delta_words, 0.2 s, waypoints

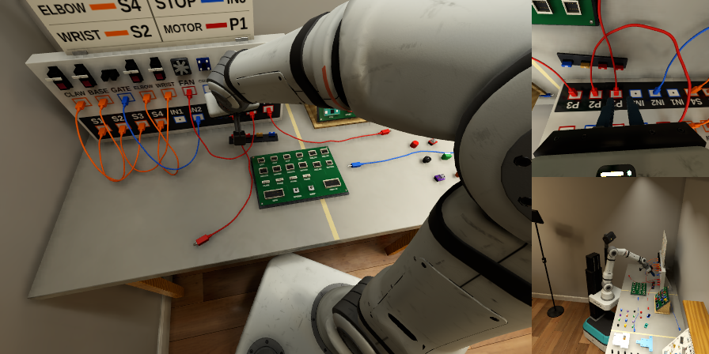R -92 384 468, -17 78 60, -96 1 -29, 22. Base. Head 21 56. Camera 498, 0 83 56, 100 0 0

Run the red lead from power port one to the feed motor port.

R left 1 up 24 near 38 ccw 10 B500500500 E500500
